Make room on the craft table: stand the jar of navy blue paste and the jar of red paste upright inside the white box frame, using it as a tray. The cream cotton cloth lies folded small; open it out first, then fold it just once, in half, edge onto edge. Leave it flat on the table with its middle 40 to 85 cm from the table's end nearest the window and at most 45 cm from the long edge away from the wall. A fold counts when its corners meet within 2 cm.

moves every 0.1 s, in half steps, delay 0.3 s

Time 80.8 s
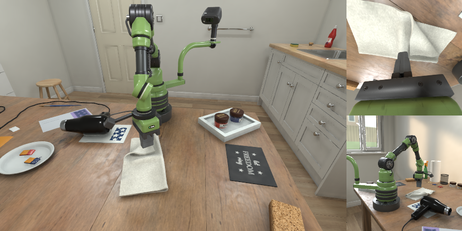C529 R485591365500600500447500585000

R497520488
R495540480500502500500
R497556483
R498558497
R491546517
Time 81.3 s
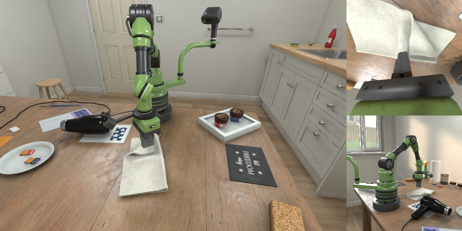C529 R484593364500600500447500585000

R484530532
R478514545
R474504547
R473498548
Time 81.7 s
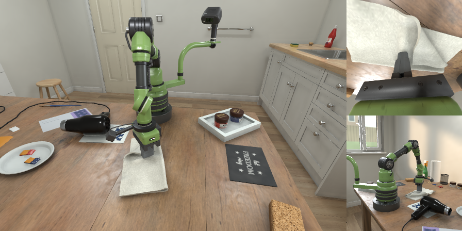C529 R483602364500600500448500585000

R470498548
R470498548
R467498547
R466496545
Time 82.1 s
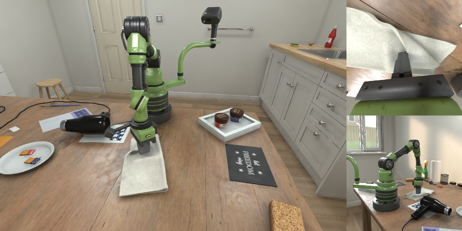C529 R479603372500600500448500585000

R465494544
R470478536
R474458527500502500514
R477426509500508500508
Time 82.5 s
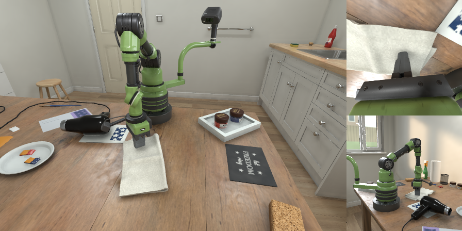C529 R473602380500600500448500585000

R477402488500520500513
R476390459500538500500
R473392437500554500523
R476406431502558499500
